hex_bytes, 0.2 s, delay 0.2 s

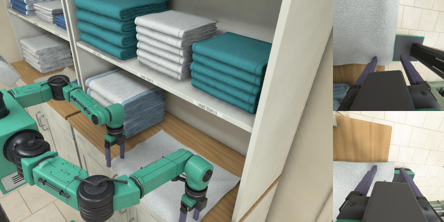R 77 788 521, -10 99 -10, -69 -14 -71, 68. L -217 788 818, -7 99 -11, -59 -13 -80, 67. Camera 810, 0 55 84, 100 0 0

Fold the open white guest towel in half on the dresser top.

8067617EB80080080026A81874B7E7800800800279
